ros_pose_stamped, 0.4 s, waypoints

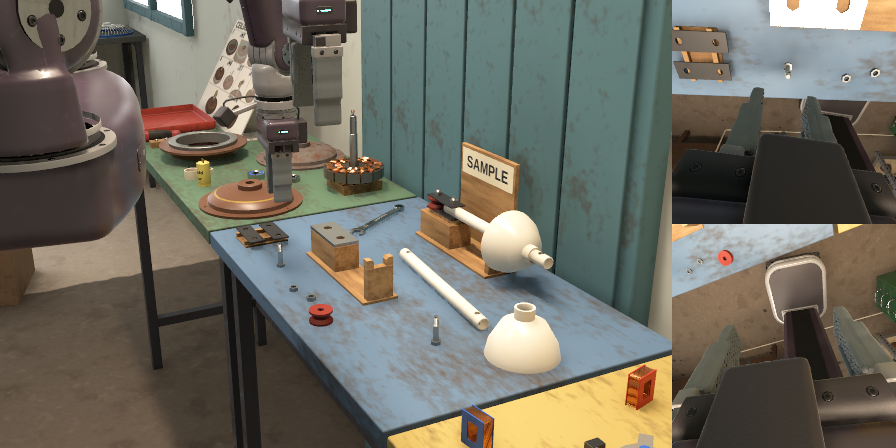R 348 42 1170, 0 0 -100, 0 -100 0, 94. L 375 411 952, -1 -1 -100, 0 -100 1, 40. Camera 125 -855 1368, 25 90 -35, 96 -27 -2
right_pose: {position: {x: 0.3479, y: 0.0423, z: 1.1697}, orientation: {x: 1.000, y: 0.000, z: -0.001, w: 0.001}}
right_gripper: {position: 0.0940}
left_pose: {position: {x: 0.3746, y: 0.4113, z: 0.9520}, orientation: {x: 1.000, y: 0.000, z: -0.006, w: 0.003}}
left_gripper: {position: 0.0402}

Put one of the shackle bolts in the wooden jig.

right_pose: {position: {x: 0.3482, y: 0.0422, z: 1.1695}, orientation: {x: 1.000, y: 0.000, z: -0.001, w: 0.001}}
left_pose: {position: {x: 0.3764, y: 0.4075, z: 0.9164}, orientation: {x: 1.000, y: 0.000, z: -0.001, w: -0.001}}
